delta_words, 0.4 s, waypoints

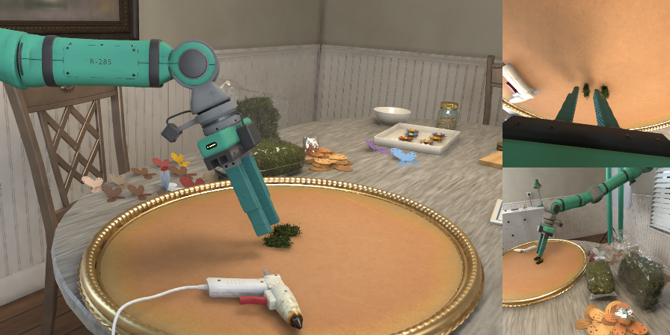R 38 335 827, 45 88 -15, 32 0 95, 34. Camera 1143, 1 28 96, 100 -4 0

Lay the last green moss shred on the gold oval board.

R left 97 up 115 away 44 tipaway 0
